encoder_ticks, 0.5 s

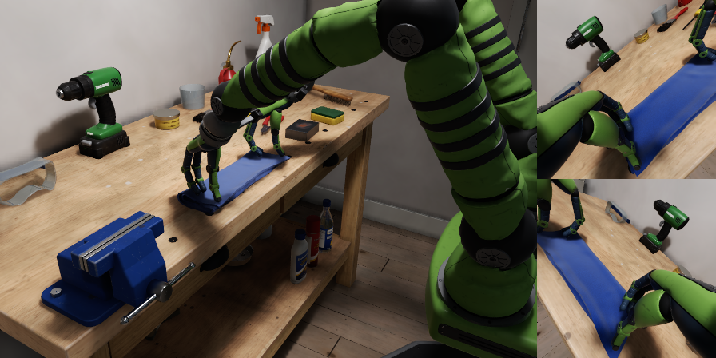R joints -30 32 -4 100 -37 25 29, 634 17 919, -4 -1 -100, 92 40 -4, 43, tips 15 12 146, 23 69 143, 6 70 143. L joints 3 17 1 108 -23 22 -1, 634 285 918, -4 0 -100, -98 20 4, 41, tips 15 -13 146, 23 -69 144, 6 -70 144. Torso joints 346. Camera 49 1023 1414, 45 -77 -45, -86 -51 1
1707,2415,1998,3191,1622,2332,2377,43,15,12,146,23,69,143,6,70,143,2087,2237,2060,3280,1782,2297,2035,41,15,-13,146,23,-69,144,6,-70,144,346

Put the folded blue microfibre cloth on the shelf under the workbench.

1703,2430,1981,3207,1607,2294,2389,43,15,12,146,23,69,143,6,70,143,2090,2254,2051,3292,1775,2264,2037,41,15,-12,146,23,-69,144,6,-70,144,346
